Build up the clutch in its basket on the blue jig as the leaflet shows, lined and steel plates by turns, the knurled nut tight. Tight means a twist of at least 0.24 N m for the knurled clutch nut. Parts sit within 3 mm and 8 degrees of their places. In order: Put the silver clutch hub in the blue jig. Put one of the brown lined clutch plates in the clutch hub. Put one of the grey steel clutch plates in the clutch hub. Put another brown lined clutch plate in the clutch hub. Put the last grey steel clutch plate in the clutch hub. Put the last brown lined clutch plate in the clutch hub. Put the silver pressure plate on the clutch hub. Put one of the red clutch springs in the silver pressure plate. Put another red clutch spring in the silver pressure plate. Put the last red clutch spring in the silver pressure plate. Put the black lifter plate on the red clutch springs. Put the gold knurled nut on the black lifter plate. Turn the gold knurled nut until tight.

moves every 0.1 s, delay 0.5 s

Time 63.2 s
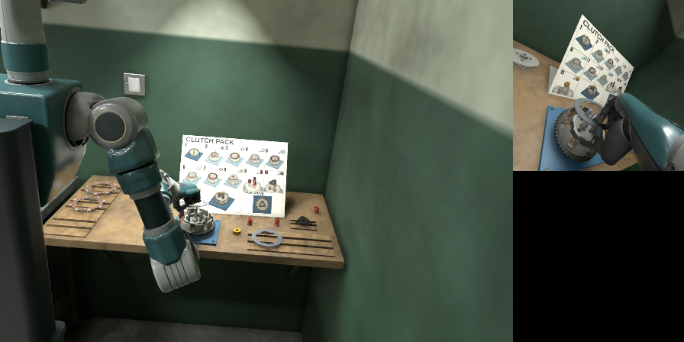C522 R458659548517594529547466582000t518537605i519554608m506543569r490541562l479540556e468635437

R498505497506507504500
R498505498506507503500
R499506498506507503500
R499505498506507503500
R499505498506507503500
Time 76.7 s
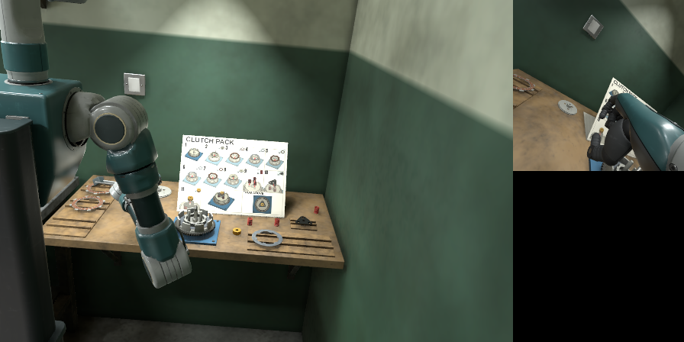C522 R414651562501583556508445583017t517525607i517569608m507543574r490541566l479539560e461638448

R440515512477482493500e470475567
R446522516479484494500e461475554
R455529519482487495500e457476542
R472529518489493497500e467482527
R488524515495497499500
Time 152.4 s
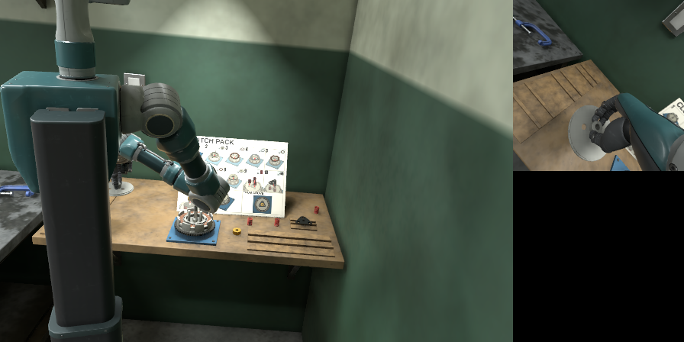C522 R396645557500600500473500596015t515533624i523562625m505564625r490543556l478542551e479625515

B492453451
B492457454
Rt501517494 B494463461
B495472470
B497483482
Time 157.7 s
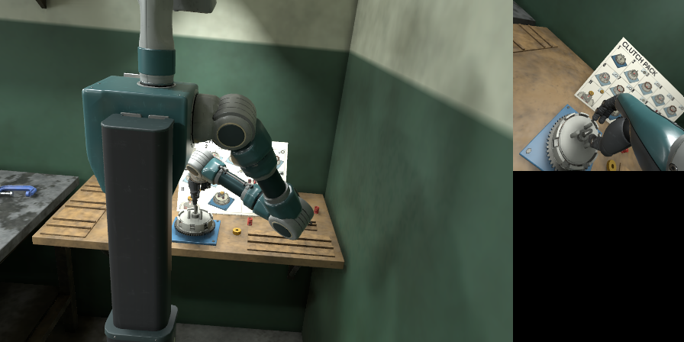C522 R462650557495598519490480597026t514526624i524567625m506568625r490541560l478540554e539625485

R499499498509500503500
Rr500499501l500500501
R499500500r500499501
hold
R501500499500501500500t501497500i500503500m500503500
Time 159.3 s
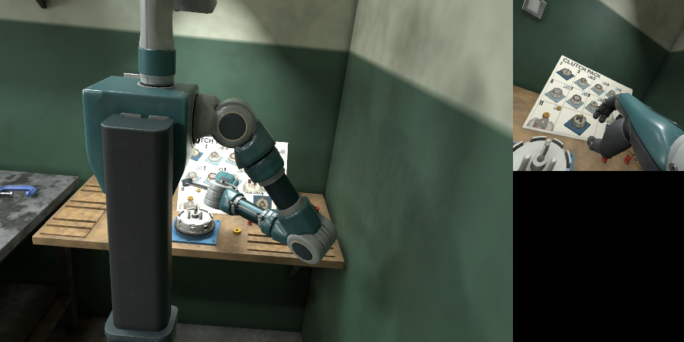C522 R492647562492580559537447576033t515523624i524571625m506571625r490540566l478539560e548622459

R546514518475521504500e492501540
R540521521477518504500e488501541
R534528524481515503500e484500540
R520529521488510502500e484501531
R508524515495505500500
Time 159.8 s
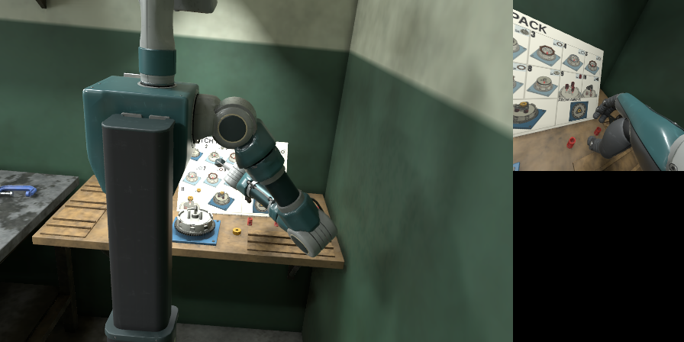C522 R519653570502594533570475567033t515523624i524571625m506571625r490540566l478539560e547623471

R501513507
R499503502
hold
hold
R500510500
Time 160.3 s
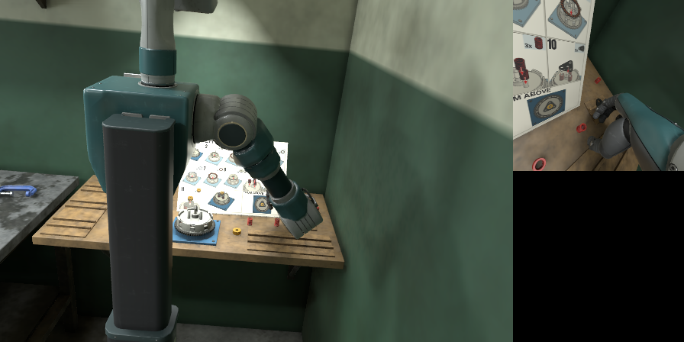C522 R536666580499600500587501550033t515523624i524571625m506571625r490540566l478539560e540623488

R501520500500499500500
R501523499
R500519499
R499516499
R499513498
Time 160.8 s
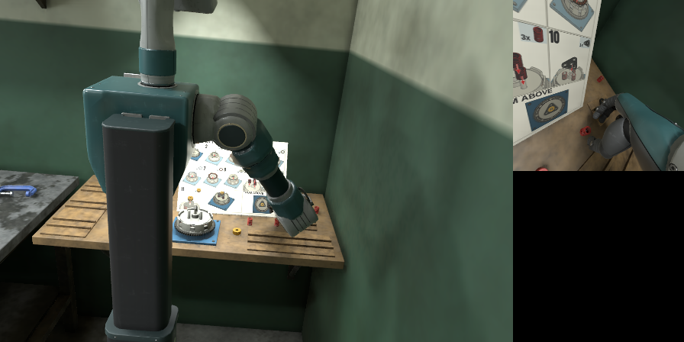C522 R536668581500600500587500550033t515523624i524571625m506571625r490540566l478539560e539624489

R499508499
hold
R499499499
hold
Rt500503500i500499500m500497500
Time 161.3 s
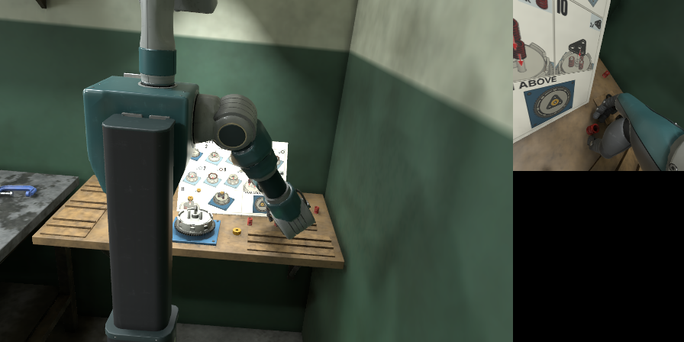C522 R537680581500600500586500550033t515523624i524571625m506571625r490540566l478539560e536625488

Rt500509500i500493500m500492500
Rt500512500i500489500m500488500
Rt500511500i500489500m500490500
Rt500503500i500496500
Rm500498499
Rt500505498i499500499m500497498r500500499l500500499
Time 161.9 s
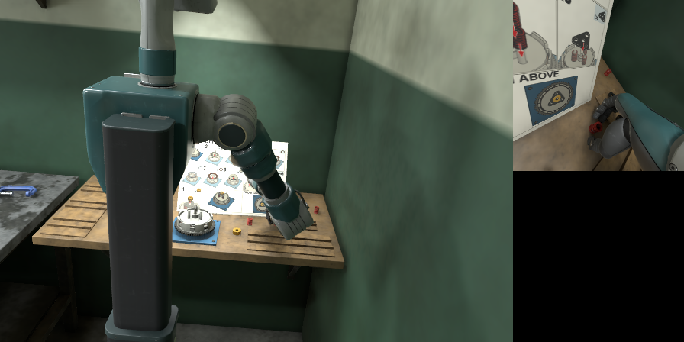C522 R537680581500600500586500550030t515524624i524570625m506569625r490540566l478539560e536626488

Rt501510497i499497499m500495498r500500497l501500497
Rm500495498
Rt500508498r500500497l501501497
Rr500500497
Rt500505498i500499499l500500498
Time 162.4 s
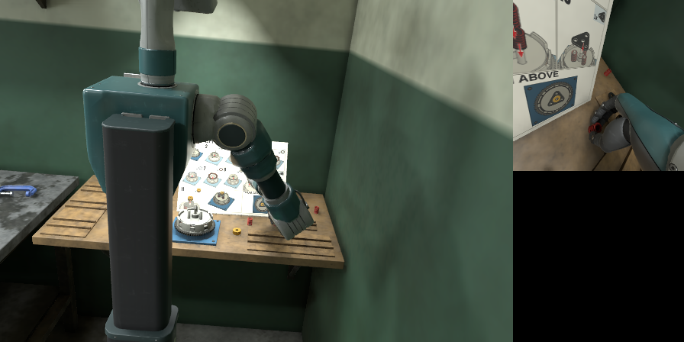C522 R537680581500600500586500550013t515532625i524560625m506561626r490540566l478539559e536626488

Rr500500497l500500498
R499498499t500505499i500499500r500501498l500500498
R499494499m500496498l500501498
R500488499
R500479499r500501499
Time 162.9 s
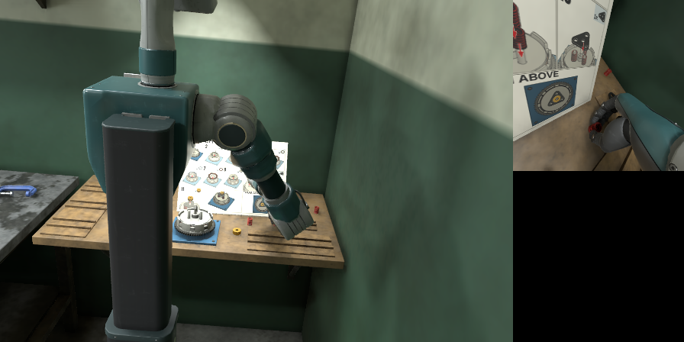C522 R537680581500600500586500550012t515533624i523559625m507561626r490540561l479540555e536626488

R499473499e509493503
R499472499t500506498i500498499r500501499
R499477500
R499486500t500507498
hold
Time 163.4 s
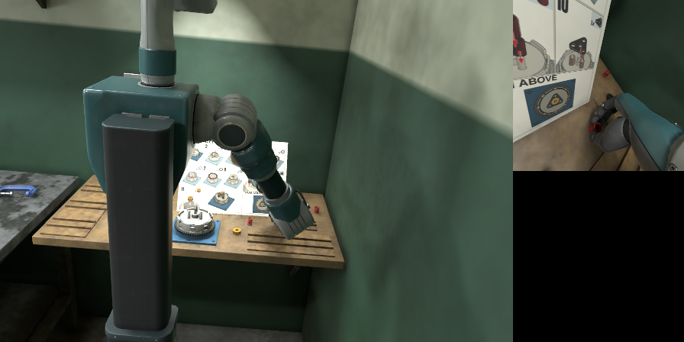C522 R537676581500600500586500550012t515533624i524559625m507560625r490541559l478541553e537625488

hold
hold
R498490491
R496480484501497499500
R487474480505489497500
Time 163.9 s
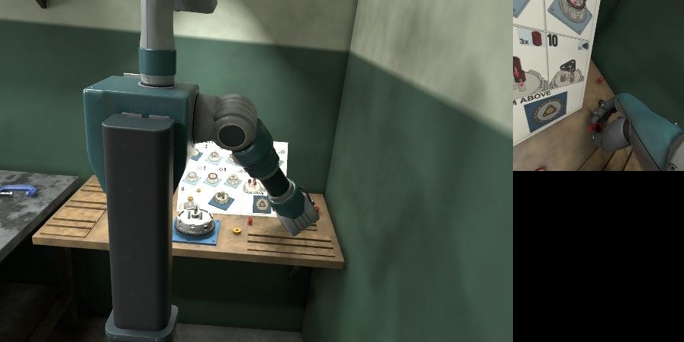C522 R537667581500600500586500550012t515533624i524559625m507561625r490542558l478541553e540623489

R478475480508481494500m499495498r500501499
R470481484510475492500t500508498l500501499
R467487490511471491500r500501498
R466490492512470491500i499497499e521486478
R467490492512470491500l500500499e522483480
R467491492512470492500e520483482
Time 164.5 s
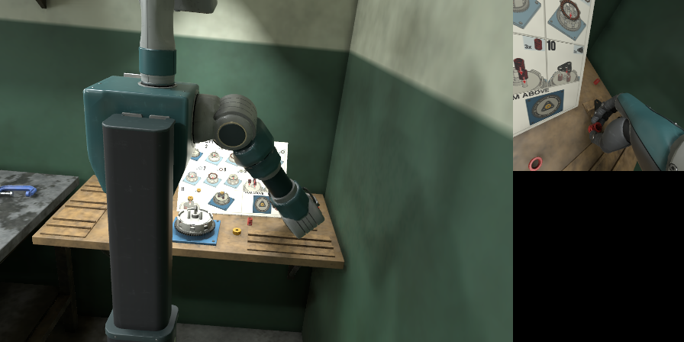C522 R533659576503600505581495559012t515533624i524559625m507561625r490542558l478541553e546621481

R467491492512470492500e519483485
R467491492511469492500
R467492493509468492500
R467493494505468492500
R467494494501468493500
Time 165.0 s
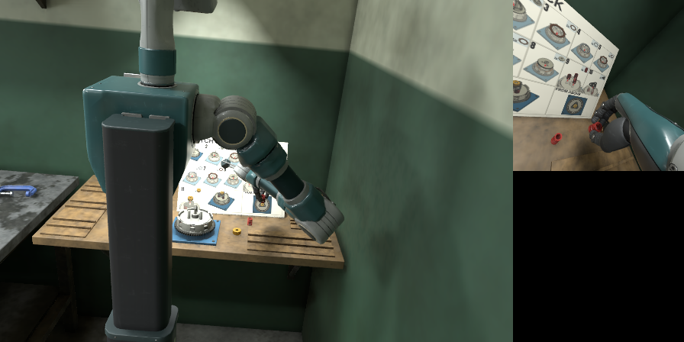C522 R517652572511595529539469587011t515534624i524559625m506560625r490543556l478542551e555615470

R467495495497468493500
R467497496493468493500
R468498498489469492500
R468498498487470492500
R468498498487470492500
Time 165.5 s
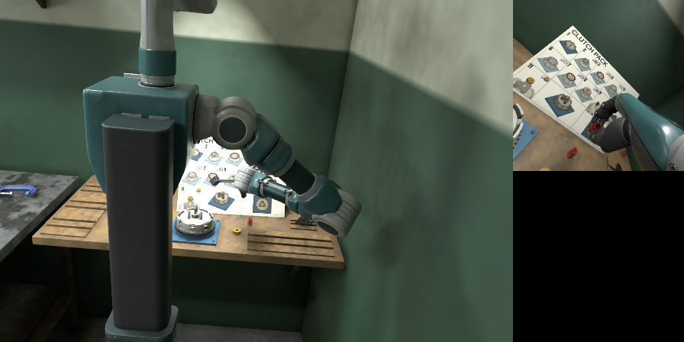C522 R498647569501589546477455586011t515534624i524559625m506560625r490543556l478542551e563605470

R468498497487470492500
R468498497486470492500
R467499497486470492500
R468503498487471492500
R471507497489475493500
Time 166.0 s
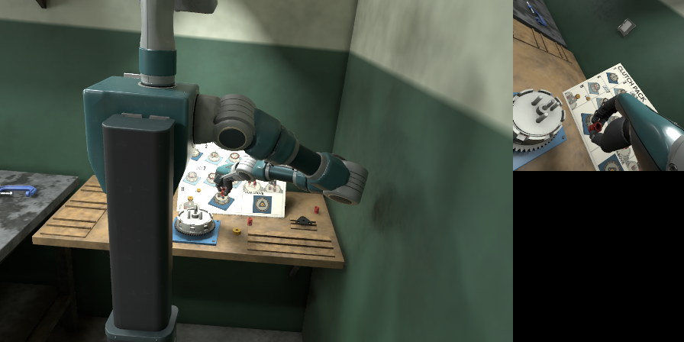C522 R482647567493595530432473569011t515534624i524559625m506560625r490543556l478542551e567591490

R481514497493484496500e478503524
R491518498497492498500
R498514498
Rt500504499i500498500m500496499
Rr500499501l501500501
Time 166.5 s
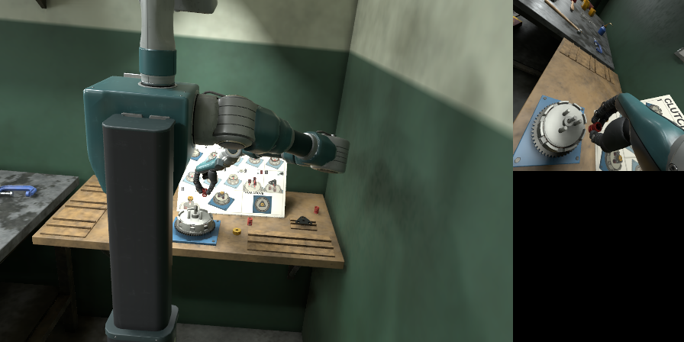C522 R466649565498600505404497528011t515534624i524559625m506560625r490543556l478542551e555586514

Rl501499502
R498500500r500499502
R498505499498501501500
R498510498497501502500
R498513497498500502500
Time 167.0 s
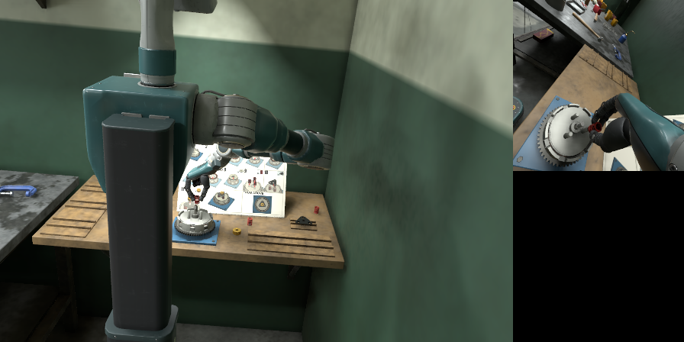C522 R463655564500600500402500517012t515533624i524559625m506560626r490543556l478542551e552588517

R498514498
R499517498
R499517499
R499511499
hold
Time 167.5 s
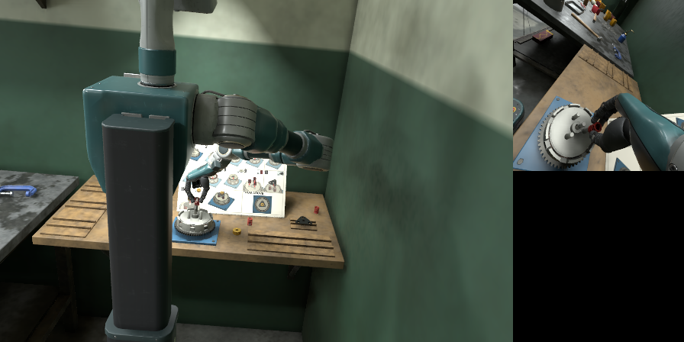C522 R462657564499600498402499518012t515533624i524559625m506560626r490542558l479541553e551590517

hold
hold
Rt500503499i500499499m500498499
Rt500499500i500499500m500499500
Ri500501500m500501500
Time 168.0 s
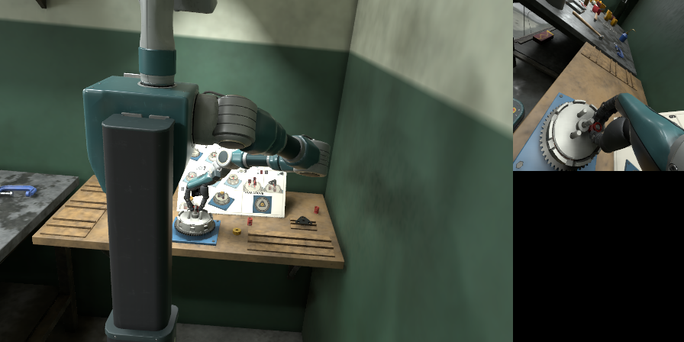C522 R462665564498600497402498518012t515533624i524559625m506560626r490542558l479541553e549593516

R499500499t500499500i500502500m500502500
Rt500498500i500503500m500503500
Rt500497500i500504500m500503500
Rt500496500i500505501m500505500r500500502l500500502
Rr500500503l500500503
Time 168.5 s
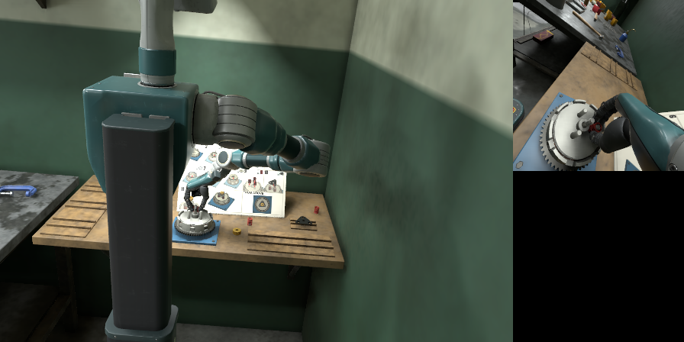C522 R462665564498600498402498518013t515531624i524559625m506560626r490542558l479541553e549593516

Ri500503500r500500504l500499503
Rr499500503l500500503
R499494499l500500502
R499485499m500500499r500500502l500500502
R499474497503500501500
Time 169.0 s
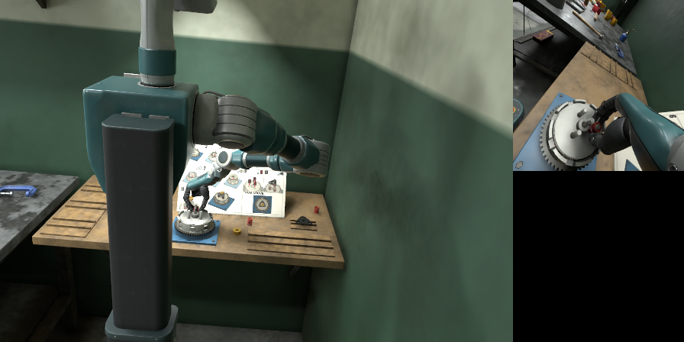C522 R462665564498600498402499518023t515528624i524565625m506566626r490542559l479541554e549593516

R499465493508500503500
R500467488516501506500r500499501l501499501
R501477483524501509500
R501487479529500511500r500499501
R499490478531500512500r500499501
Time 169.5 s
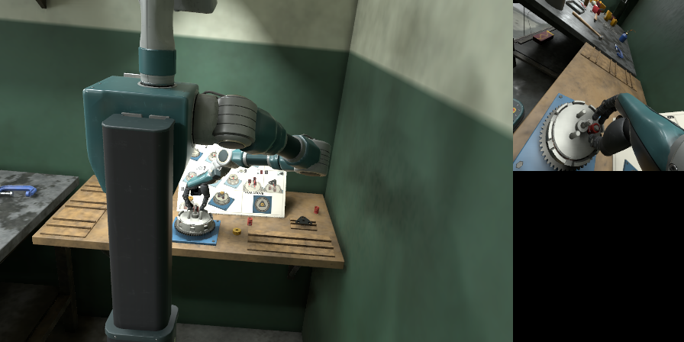C522 R462661564498600498402498518025t515527624i524567625m506567625r490542564l478540558e551591516

R498491480527500511500
R498494483521499508500
R499497490513499505500
R499500496506500502500
R499500499
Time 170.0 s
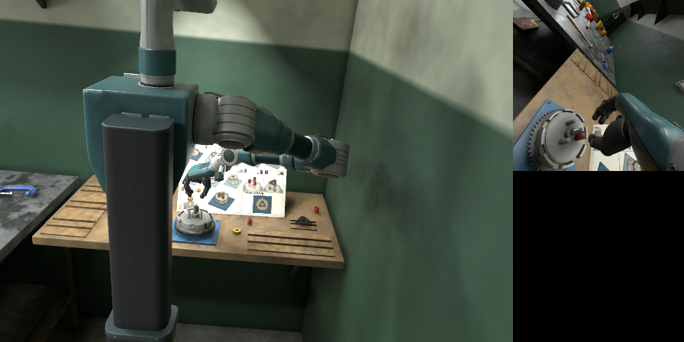C522 R463648558485592535403479515025t515527624i524567625m506567625r490541565l479539559e563590498

hold
hold
hold
R510499503499507503500t500497500i500503500m500503500
R523499508498515507500t500496500i500504500m500504500
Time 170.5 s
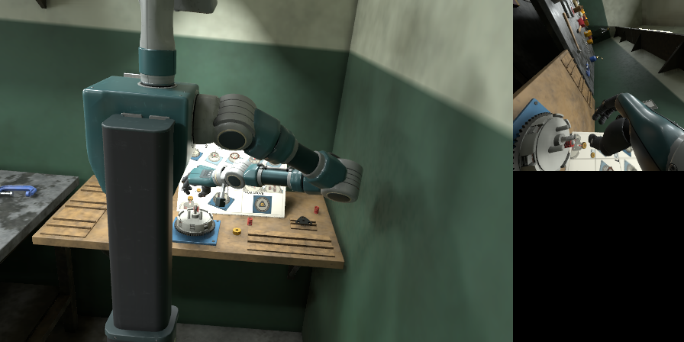C522 R462645553476578558406466507025t515527624i524567625m506567625r490540566l479539559e565596487

R537500513496523510500
R545501516493528510500
R548504518489531509500
R547507520485531508500
R543511520481529506500e496506493
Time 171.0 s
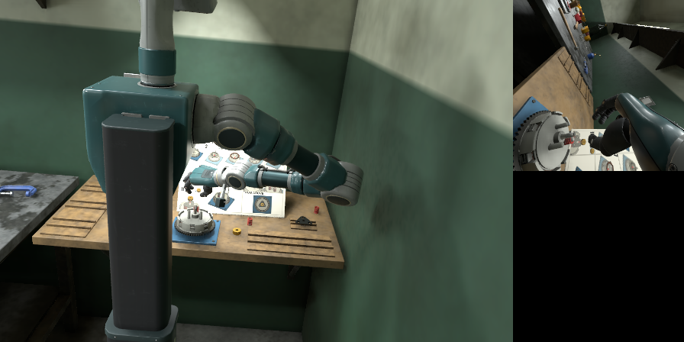C522 R469644556479578559410461520031t515524624i524570625m506570625r490540566l479539559e566598480

R539514519478527504500
R535516518475525502500
R532519517474523502500
R529525520475520501500
R525532523478517501500
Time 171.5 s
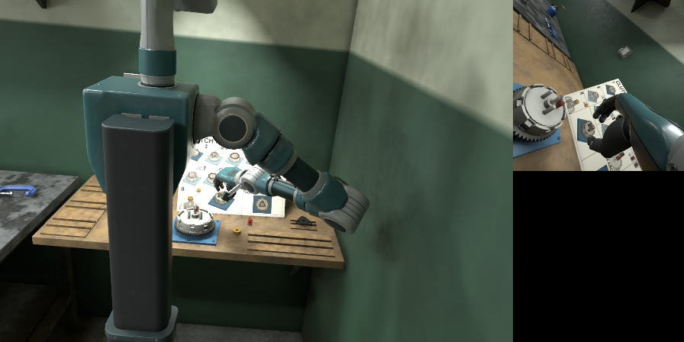C522 R491648564494588547437460566033t514523624i524571625m506571625r490540566l479539559e564605465

R515531522486511501500
R505526517494505500500
R500515508
hold
R500499499
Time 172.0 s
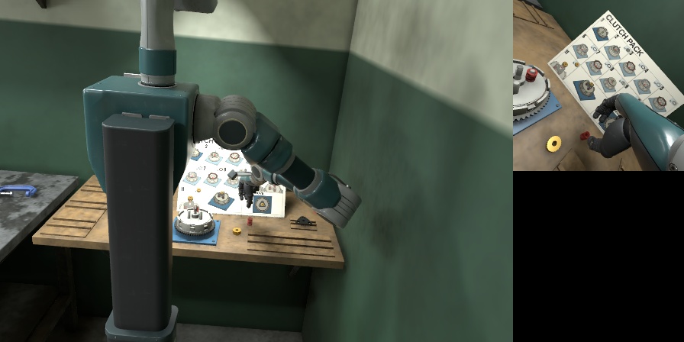C522 R510663574500600503473497596033t514523624i524571625m506571625r490540566l479539559e560608478

hold
R499501500500500500500
R500509501
R500518501
R500521501
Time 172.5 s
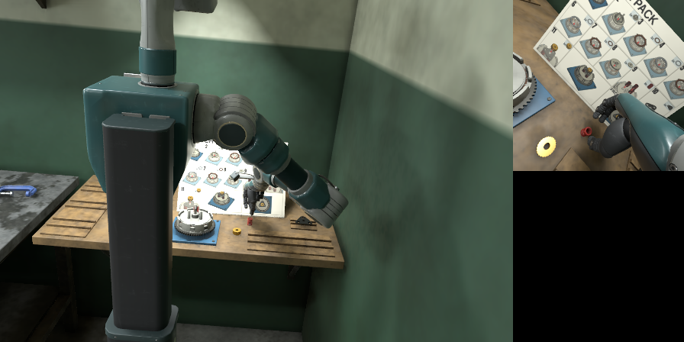C522 R511668578500600500475500597033t514523624i524571625m506571625r490540566l479539559e556611482

R500519500
R500517499
R499514498
R499508499
hold
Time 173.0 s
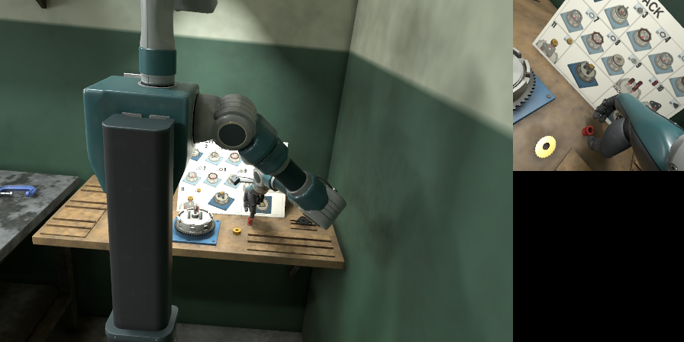C522 R511675579500600500475500597033t514523624i524571625m506571625r490540566l479539559e554613482

hold
hold
Rt501507500i500495500m500495500
Rt501513500i500489500m500489500
Rt500512500i500488500m500489500
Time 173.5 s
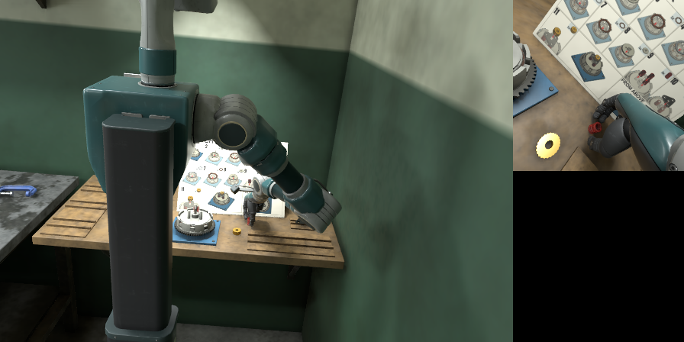C522 R511680579500600500475500597033t514523624i524571625m506571625r490540566l479539559e552615482

Rt500502500i499499500m500499500
Rt500506498i499498499m500498499r500500498l500500499
Rt501509497i499497499m500497499r500500497l500500497
Rm500496499r500500497l501500497
Ri499496499r500500497
Rm500496498r500500497l501501498
Rr500500497l500500498
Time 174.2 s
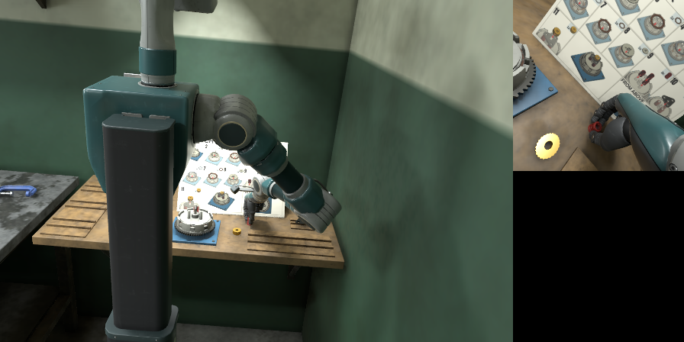C522 R511680579500600500475500597014t515533624i524562625m506563625r490540565l479539559e552615482

Rr500500497l500500498
R499496499i500496499r500501497l500500498
R499491499
R499484499r500501498l500501498
R499476499
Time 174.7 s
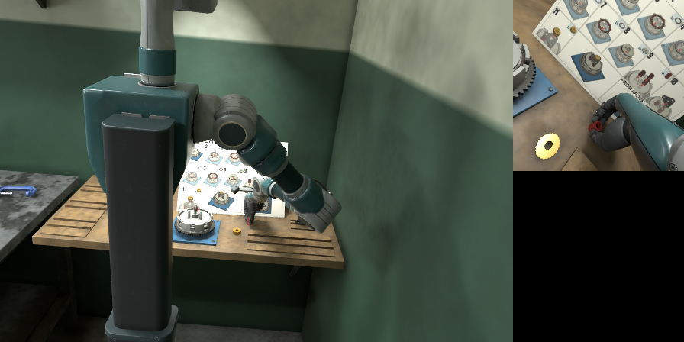C522 R511680579500600500475500597012t515535624i523561625m506562625r490540561l479540555e552615482

R499472499
R499473499r499501499l500501499
R499481499
hold
R499498499r500502499
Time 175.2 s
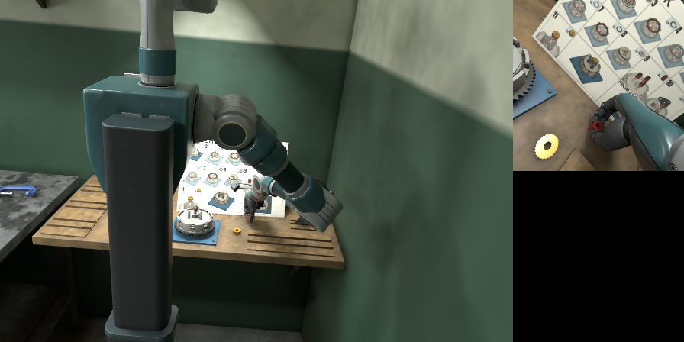C522 R511676579500600500475500597011t515535624i524561625m506561625r490541557l479540552e554613482

hold
R499499499
R498494495
R497485488501500500500
R489476480506499500500
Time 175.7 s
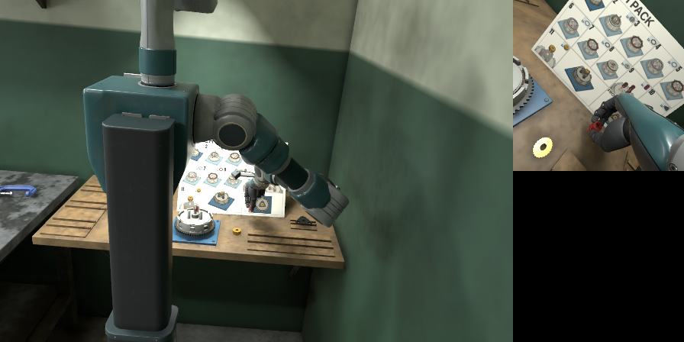C522 R511666578500600500475500597011t515535624i524561625m506561625r490542556l478541551e556611483

R477468474514497501500
R462467471522495501500
R451470473527493501500
R443475475523492501500
R440480477514492500500
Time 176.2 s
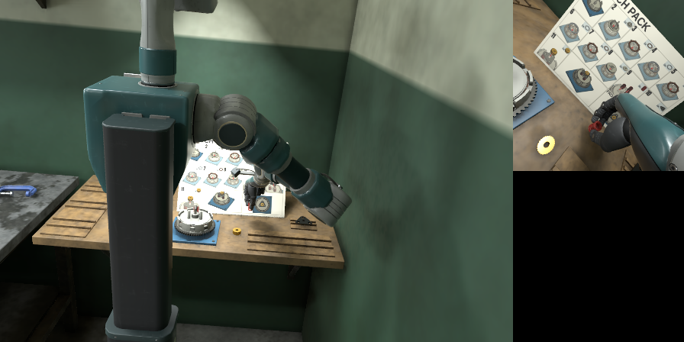C522 R510661575500600503474497597011t515535624i524561625m506561625r490543556l478541551e559609479

R439488481500492499500
R440496483485492497500
R444504485476492496500
R449510487473493495500
R462516489478494496500
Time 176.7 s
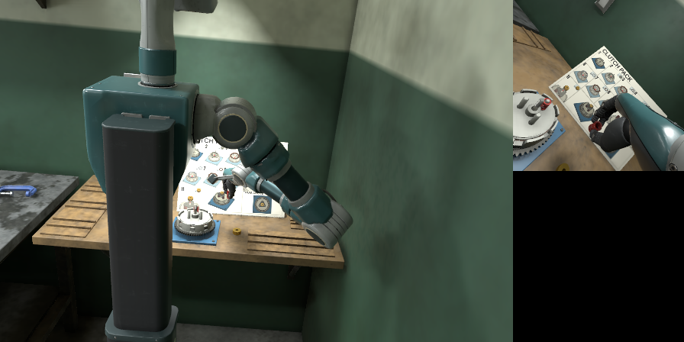C522 R485646563496592538464463585011t515535624i524561625m506561625r490543556l478541551e552618464

R479520493488496497500
R493518496495499499500
R499509498499500500500
hold
hold
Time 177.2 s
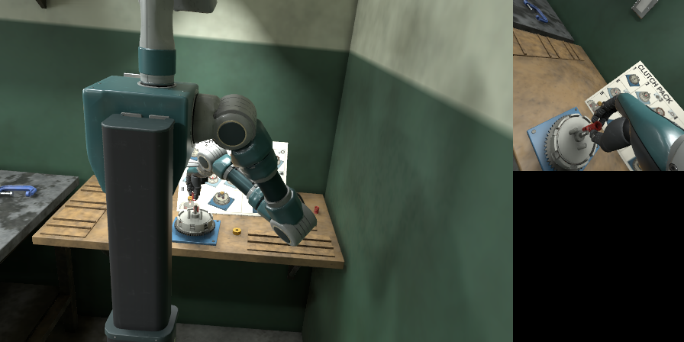C522 R458650555499600504451496587011t515535624i524561625m506561625r490543556l478541551e534627486

hold
hold
R502505500500500503500
R504511500500500505500
R504514500
R500514499
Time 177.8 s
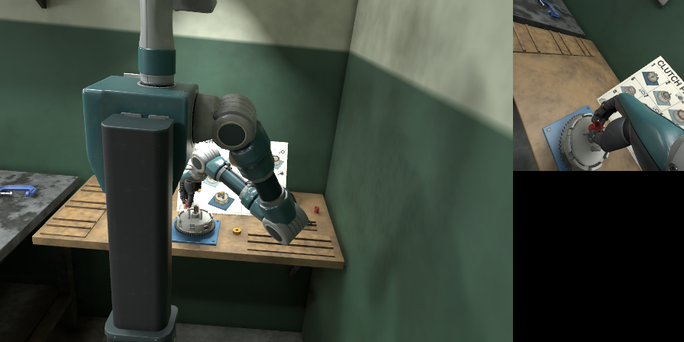C522 R457654554500600500450500587011t515535624i524561625m506561625r490543556l478541551e533628486

R498517499
R498518499
R499511499
R499504499
hold
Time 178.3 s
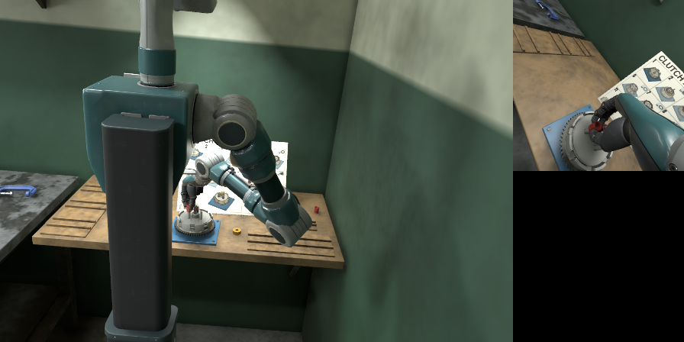C522 R458660554496600500450498587011t515535624i524561625m506561625r490543556l478541551e535628482

Ri499495498m500497499
Rt500505499i499497499m500498500
Rt500502500i500499500m500499500
Rt500499500i500501500m500501500
Ri500502500
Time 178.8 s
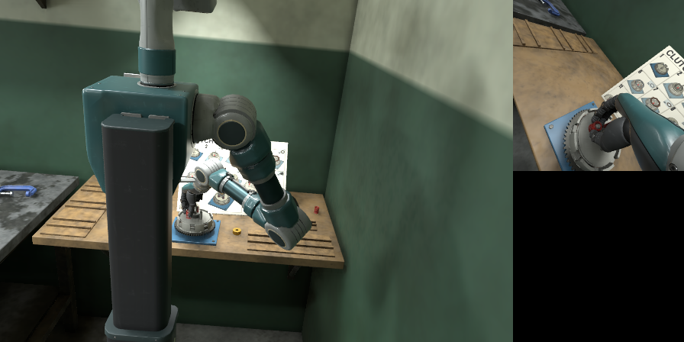C522 R458665554496600500450498587011t515535624i524561625m506561625r490543556l478541551e534629481

Rt500498500i500502500m500502500
Rt500498500i500503500m500503500
Rt500496500i500504500m500504500
Rt500496500m500502500r500499502l500499502
Rt500496500m500501500r500498506l501498505
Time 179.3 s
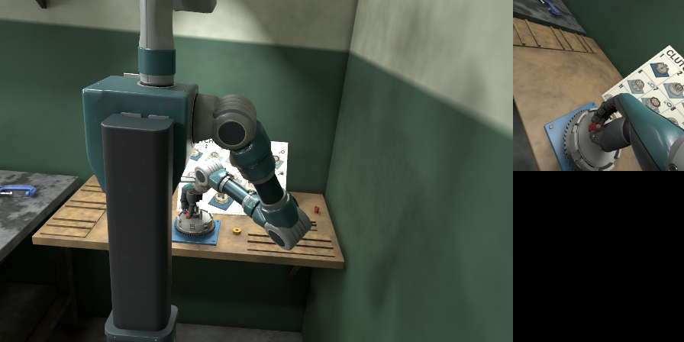C522 R458665554496600500450498587014t515533624i524562625m506563625r490543556l478541551e534629481

Rr500499504l500499504
R499498499r500497504
R499491499r500498504l500500502
R499481499
R500469499504500502500
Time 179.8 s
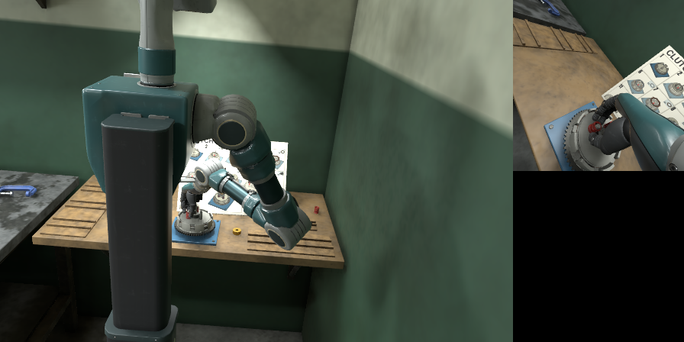C522 R458665554496600500450498587023t515528624i524566625m506566625r490542558l478540553e534629481

R501464498510501505500r500500502l500500502
R503471496519501508500
R504482495526501510500r500501501
R504489493530500511500r500501501l501500501
R503491494529500512500
